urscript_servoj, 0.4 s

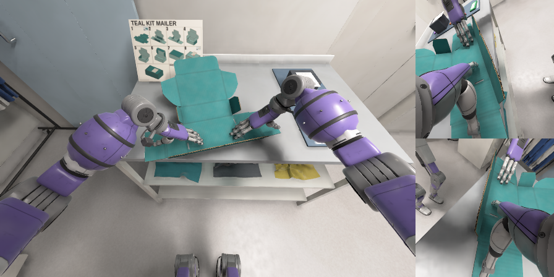R joints 65 33 -36 77 68 -90 -68, 516 -211 837, 0 -24 -97, -1 97 -24, 96, tips -5 -27 113, 27 143 97, 4 158 96, -18 145 97. L joints 55 35 -40 105 56 -82 -23, 447 119 837, -9 21 -97, -39 89 23, 96, tips -20 22 109, 27 -144 97, 6 -152 104, -18 -145 97. Torso joints 451. Base. Head 0 54. Camera 150 0 1326, 58 0 -81, 0 -100 0
servoj([1.1401, 0.5813, -0.6367, 1.3453, 1.1925, -1.5640, -1.1795]) # right
rq_move(0) # right
set_thumb([-0.005, -0.027, 0.113]) # right
set_index([0.027, 0.143, 0.097]) # right
set_middle([0.004, 0.158, 0.096]) # right
set_ring([-0.018, 0.145, 0.097]) # right
servoj([0.9513, 0.6068, -0.7034, 1.8261, 0.9762, -1.4397, -0.4052]) # left
rq_move(0) # left
set_thumb([-0.020, 0.022, 0.109]) # left
set_index([0.027, -0.144, 0.097]) # left
set_middle([0.006, -0.152, 0.104]) # left
set_ring([-0.018, -0.145, 0.097]) # left
set_torso([0.451])
set_base([0.000, 0.000, 0.0000])
set_head([0.0007, 0.9507])

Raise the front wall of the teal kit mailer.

servoj([1.0657, 0.6286, -0.6158, 1.4826, 1.1897, -1.5533, -1.0788]) # right
set_thumb([-0.006, -0.028, 0.112]) # right
set_middle([0.004, 0.155, 0.101]) # right
set_ring([-0.018, 0.145, 0.098]) # right
servoj([0.9363, 0.6307, -0.7085, 1.8581, 0.9878, -1.4518, -0.4229]) # left
set_thumb([-0.020, 0.024, 0.108]) # left
set_middle([0.003, -0.152, 0.103]) # left
set_ring([-0.017, -0.145, 0.097]) # left
set_head([0.0029, 0.9501])
